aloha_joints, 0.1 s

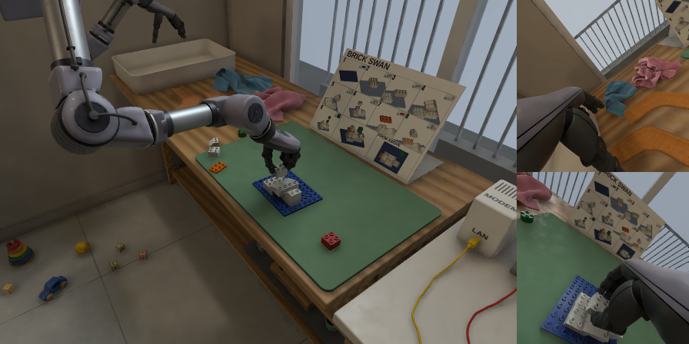R joints -22 38 106 22 -46 23, 385 -459 91, 0 0 -100, 99 -12 0, 26, tips 15 25 124, 22 66 125, 5 65 125, -12 42 56, -28 40 50. L joints -1 3 135 3 -97 3, 414 279 262, 0 0 -100, -100 0 0, 96, tips 15 12 123, 26 -105 124, 5 -106 125, -16 -106 122, -40 -102 103. Torso joints 545. Base. Camera -88 -1041 631, 46 66 -60, 82 -57 -1
[-0.016, 0.058, 2.355, 0.044, -1.692, 0.044, 1.00, 0.015, 0.012, 0.123, 0.026, -0.105, 0.124, 0.005, -0.106, 0.125, -0.016, -0.106, 0.122, -0.040, -0.102, 0.103, -0.382, 0.667, 1.848, 0.378, -0.801, 0.404, 0.27, 0.015, 0.025, 0.124, 0.022, 0.066, 0.125, 0.005, 0.065, 0.125, -0.012, 0.042, 0.056, -0.028, 0.040, 0.050, 0.545, 0.000, 0.000, 0.000]

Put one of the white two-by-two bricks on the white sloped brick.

[-0.016, 0.057, 2.355, 0.044, -1.692, 0.043, 1.00, 0.015, 0.012, 0.123, 0.026, -0.105, 0.124, 0.005, -0.106, 0.125, -0.016, -0.106, 0.122, -0.040, -0.102, 0.103, -0.361, 0.611, 1.825, 0.419, -0.788, 0.258, 0.11, 0.017, 0.047, 0.117, 0.021, 0.056, 0.122, 0.005, 0.052, 0.120, -0.012, 0.042, 0.056, -0.027, 0.040, 0.051, 0.545, 0.000, 0.000, 0.000]
